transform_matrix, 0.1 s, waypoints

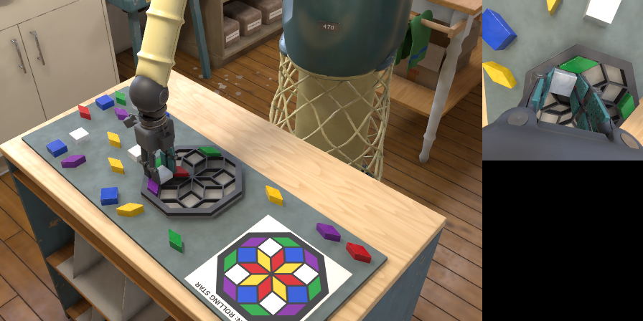R 748 -298 62, -1 0 -100, -90 44 1, 40. Base. Camera 1649 229 987, -71 -25 -66, -32 95 -1
matrix: -0.443 -0.896 -0.007 0.748 -0.896 0.443 -0.001 -0.298 0.004 0.005 -1.000 0.062; gripper: 0.040
base: 0.000 0.000 0.000

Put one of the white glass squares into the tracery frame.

matrix: -0.442 -0.897 -0.006 0.748 -0.897 0.442 0.001 -0.298 0.002 0.006 -1.000 0.061; gripper: 0.055
